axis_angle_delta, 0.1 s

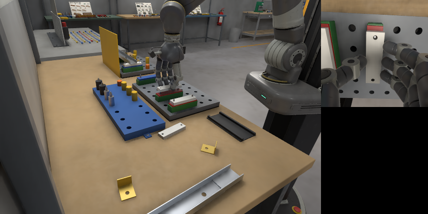R 531 -28 956, 0 -1 -100, 39 -92 1, 25, tips 0 -26 175, 30 23 178, 0 23 178, -30 23 178. Base. Camera 677 758 1282, -12 -87 -48, -99 12 3

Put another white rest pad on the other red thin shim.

position: 0.0 0.0 -0.7; gripper: 1.1; thumb: 0.0 0.9 -0.3; index: 0.0 -0.4 -0.1; middle: 0.0 -0.4 -0.1; ring: 0.0 -0.4 -0.1
base: 0.0 0.0 0.0
